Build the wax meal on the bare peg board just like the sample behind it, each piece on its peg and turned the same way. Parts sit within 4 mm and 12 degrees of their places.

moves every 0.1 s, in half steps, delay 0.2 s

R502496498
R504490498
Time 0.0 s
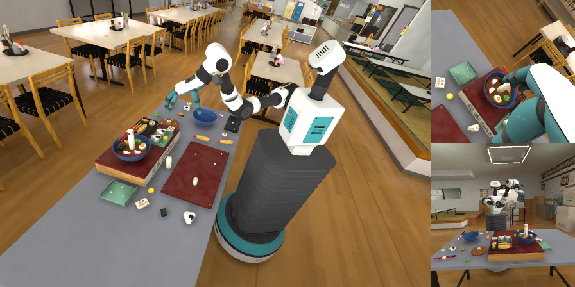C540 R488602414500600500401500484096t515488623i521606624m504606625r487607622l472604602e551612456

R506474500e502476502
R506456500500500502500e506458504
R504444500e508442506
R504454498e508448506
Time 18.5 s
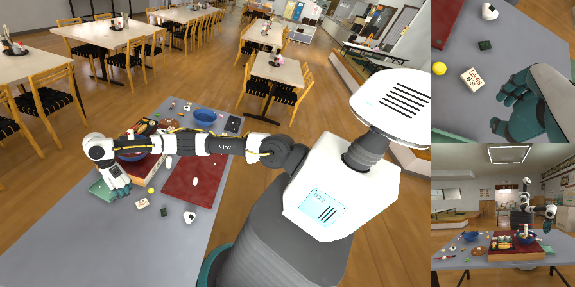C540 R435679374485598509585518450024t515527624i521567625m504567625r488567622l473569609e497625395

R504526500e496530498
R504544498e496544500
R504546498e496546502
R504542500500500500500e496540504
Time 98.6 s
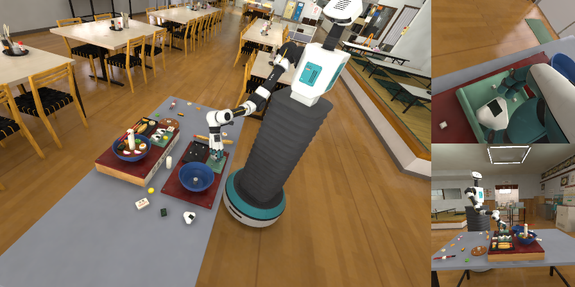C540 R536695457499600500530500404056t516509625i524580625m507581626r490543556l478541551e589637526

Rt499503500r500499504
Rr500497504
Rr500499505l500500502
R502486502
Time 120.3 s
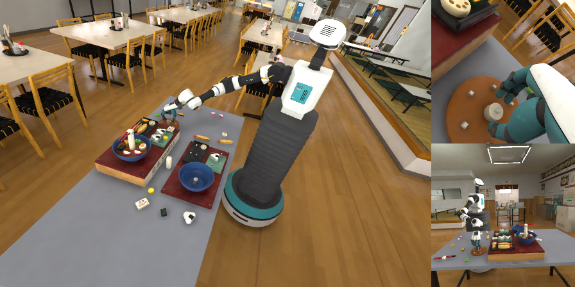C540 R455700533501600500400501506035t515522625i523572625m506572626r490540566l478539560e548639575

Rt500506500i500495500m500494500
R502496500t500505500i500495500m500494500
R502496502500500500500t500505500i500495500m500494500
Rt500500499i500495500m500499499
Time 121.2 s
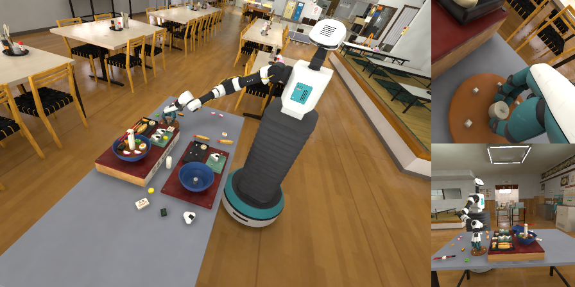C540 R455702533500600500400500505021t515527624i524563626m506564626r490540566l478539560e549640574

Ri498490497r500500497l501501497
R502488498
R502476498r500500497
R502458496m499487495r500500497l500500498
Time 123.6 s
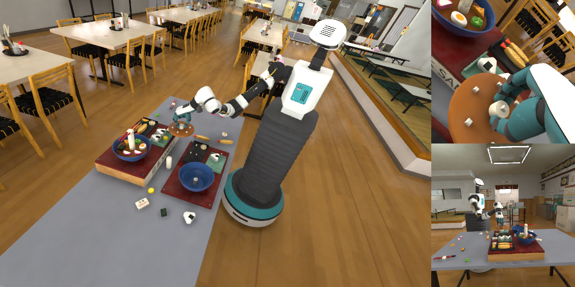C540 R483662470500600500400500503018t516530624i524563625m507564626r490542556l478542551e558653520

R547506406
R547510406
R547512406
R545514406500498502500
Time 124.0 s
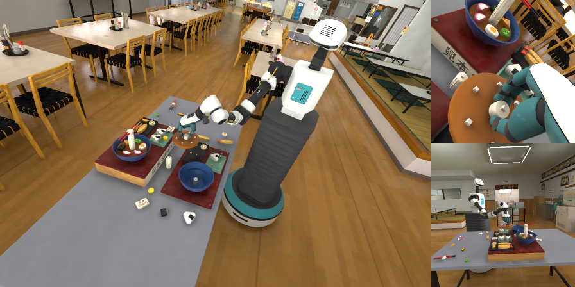C540 R493664449500600500400500502018t516530624i524563625m507564626r490542556l478542551e570649499

R545516408
R545520408
R545524410
R542528418
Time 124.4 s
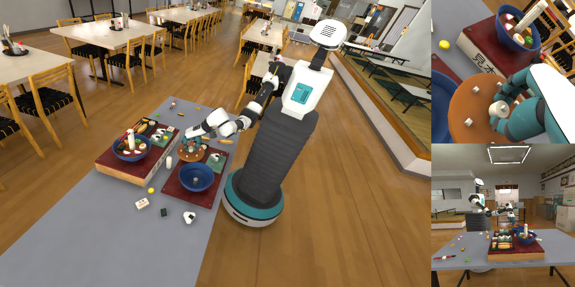C540 R500668432500600501400500502018t516530624i524563625m507564626r490542556l478542551e575645489

R538530428
R527532445
R518534467
R511532485
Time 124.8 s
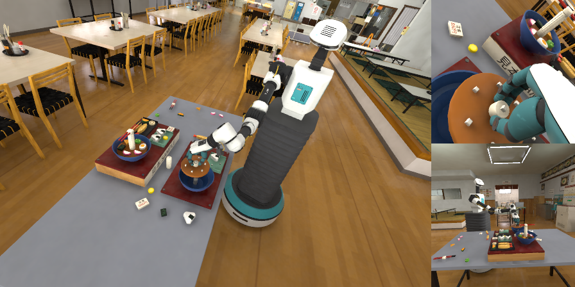C540 R508674415500600501400500502018t516530624i524563625m507564626r490542556l478542551e580636480

R506520496
R502508500
hold
hold
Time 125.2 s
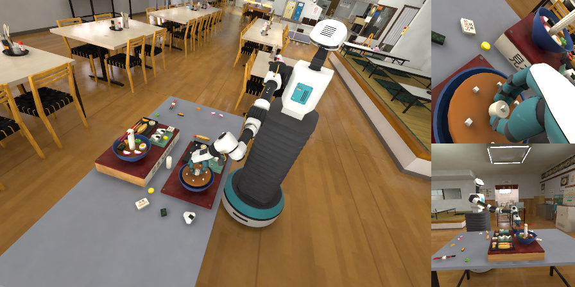C540 R510681410500600500400500502018t516530624i524563625m507564626r490542556l478542551e581632477

hold
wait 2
R504494502
hold
hold
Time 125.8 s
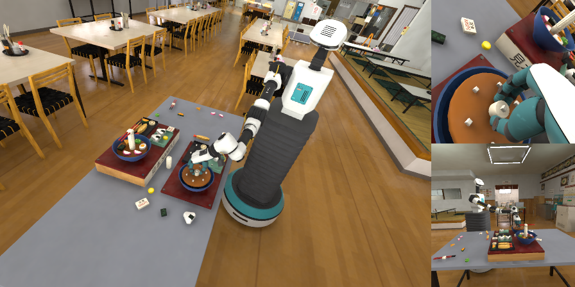C540 R510682410500600500400500502018t516530624i524563625m507564626r490542556l478542551e581632477

hold
R504496502500498500500
R504502502
R504506502500498502500
R504506502
R504506502502500502500
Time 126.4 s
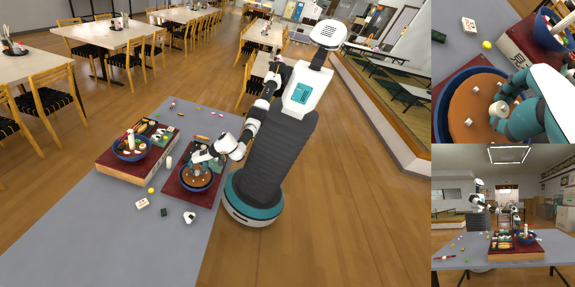C540 R510682410500600500400500501018t516530624i524563625m507564626r490542556l478542551e581632477

R504508502502500502500
R504508502502498502500
R504508502
R504506502
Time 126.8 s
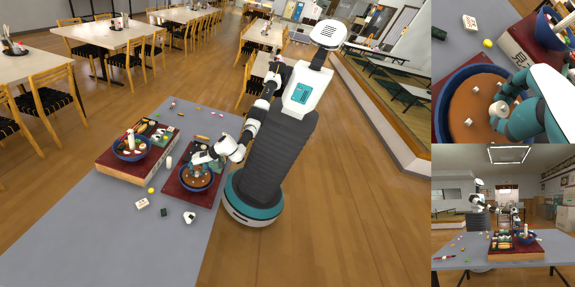C540 R510685411499600501400499501018t516530624i524563625m507564626r490542556l478542551e581633477

R502506502
R502506502
R502508502
R504506500
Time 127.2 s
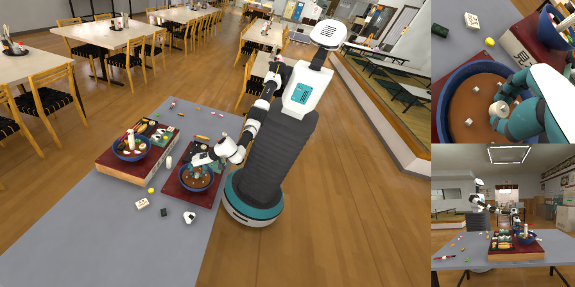C540 R511687411498600501400498500018t516530624i524563625m507564626r490542556l478542551e581633477

hold
hold
R504496502t501515496i499493498m499490496
R504492502t500504499i500498499m500497499
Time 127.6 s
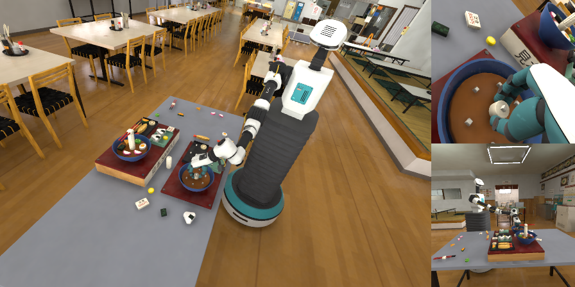C540 R510689410498600501400498500018t516530624i524563625m507564626r490542556l478542551e581632477

R504488502t500499500i500501500m500501500
R504482500t500497500i500503500m500503500
R504468500t500495500i499505500m500506500
R504458500t499494500i500507500m500507499r500498503l500499501
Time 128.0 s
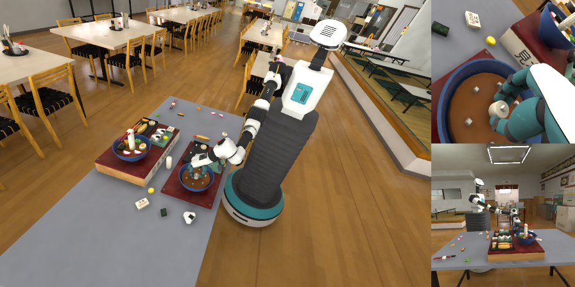C540 R510689411498600502400498500021t516529624i524564625m506565626r490542556l478542551e581632477

R504470502t499496500i500505500m500505499r500498506l501498505
Ri500502500m500501499r500498505l500499504
R502496502l500499503
Rr500500502l501498503
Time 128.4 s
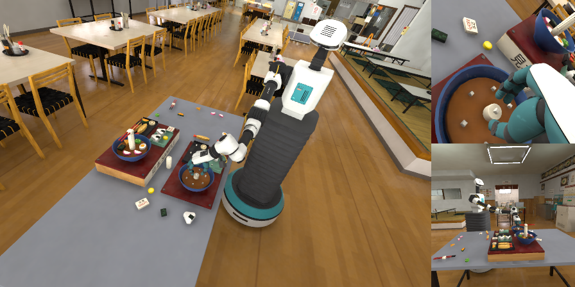C540 R511683410498600501400498500033t515523624i524571625m506572626r490541559l478540552e582633477

Rm500499500l501499503
R502488504500498502500r500500502l501499503
R502476506500496502500t500501500r500500502
R499468520500498500500r500500502
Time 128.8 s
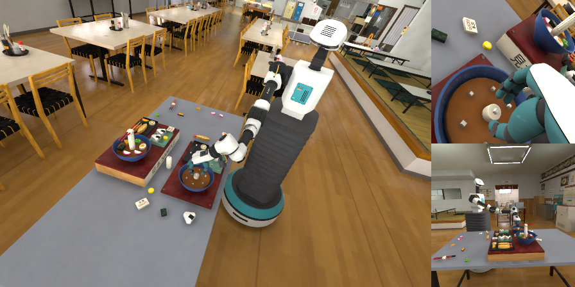C540 R510682410498600501400498499033t515523624i523571625m506571625r490540563l479539558e582633477

R494466544500502498500r500500502l500501501
R484470571500508500500
R479476595500514500500
R474486609500518498500
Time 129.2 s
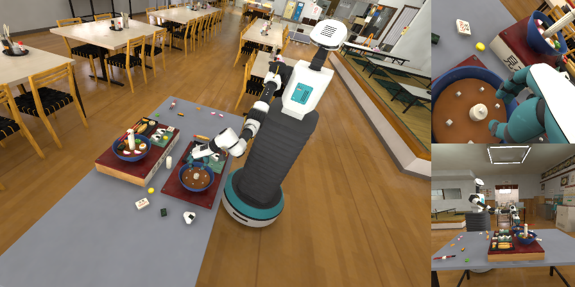C540 R509677416498600501400498499032t515523624i523571625m506570625r490540565l479539559e582637480

R474492613500520498500
R472498613500520498500t500499500
R474502613500520500500
R472504615500522500500
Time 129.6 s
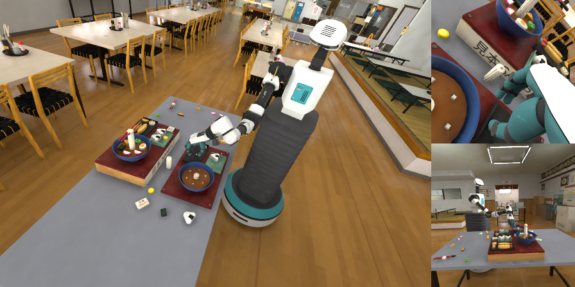C540 R503675440499600500401499513032t515523624i523571625m506570625r490540566l478539559e579652495

R474506611500522498500
R474508611500524498500
R474510613500526498500
R474510613500528498500
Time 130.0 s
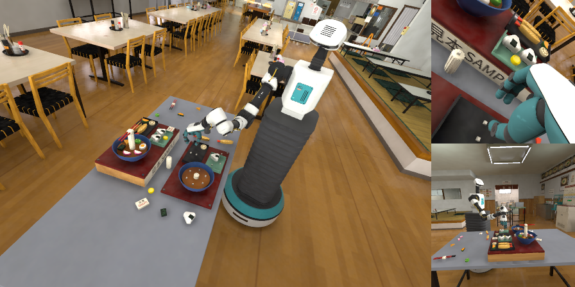C540 R498677460500600500403500526033t515523624i523571625m506570625r490540566l478539559e575657506

R472510613500530498500
R472510613502532500500
R474512613502534500500
R474512611500536500500
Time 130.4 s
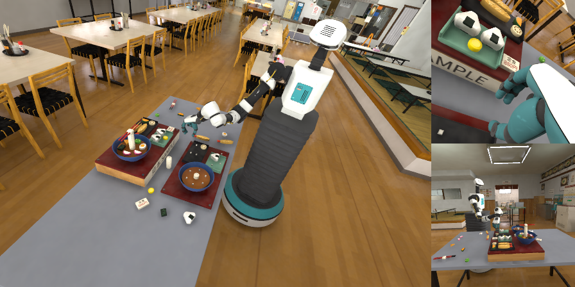C540 R492680483501600499410501545033t515523624i523571625m506570625r490540566l478539559e567661524

R474512611498538498500
R472512613500542498500
R474514613500544500500
R474516613500546500500
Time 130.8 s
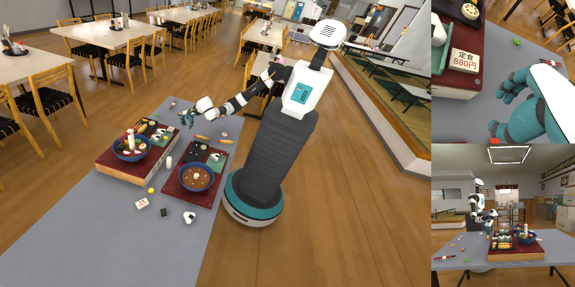C540 R486683508501600499427502568033t515523624i523571625m506570625r490540566l478539559e558657548

R474516611500548500500
R472514609498550500500
R472514611498552500500
R474514611500552500500
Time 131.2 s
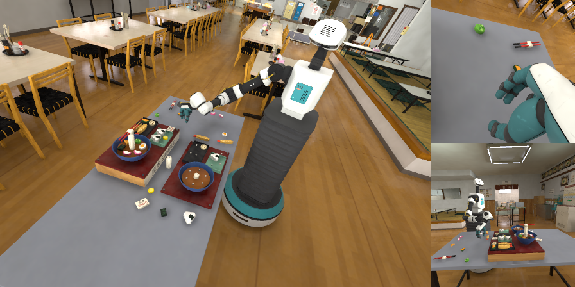C540 R481687527501600498450502586033t515523624i523571625m506570625r490540566l478539559e553650561

R474516611500552500500
R476516607500552500500
R479514599498548500500
R482512583498542500500
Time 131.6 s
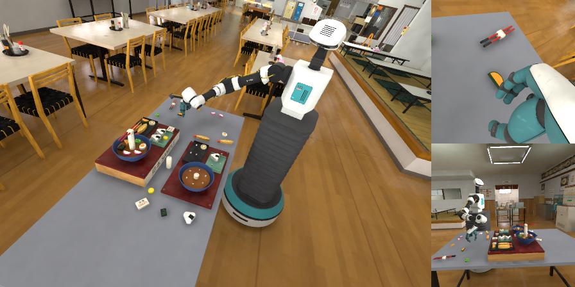C540 R475692552500600497488503599033t515523624i523571625m506570625r490540566l478539559e546636574

R484510569500536500500
R489506552500530500500
R496504534502522500500
R499500520502514500500
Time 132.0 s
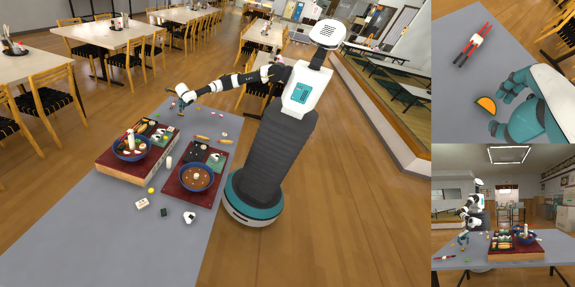C540 R471695567500600496515504599033t515523624i523571625m506570625r490540566l478539559e544634572

R504498508
hold
hold
hold
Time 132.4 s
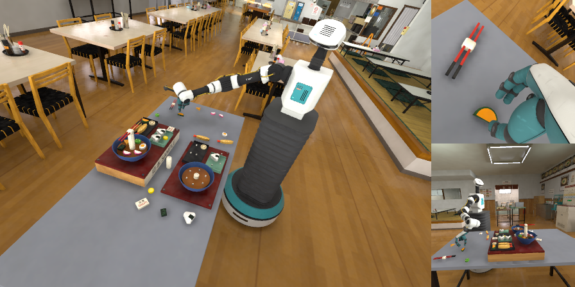C540 R470695569499600496521504598033t515523624i523571625m506570625r490540566l478539559e543634570

hold
hold
R504496498
R506496498
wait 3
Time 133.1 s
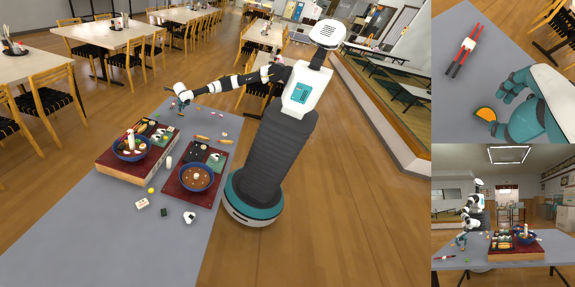C540 R471695569499600497521503598033t515523624i523571625m506570625r490540566l478539559e543634570

R504504500
R504514500
R506528498
R506534500
R506536500
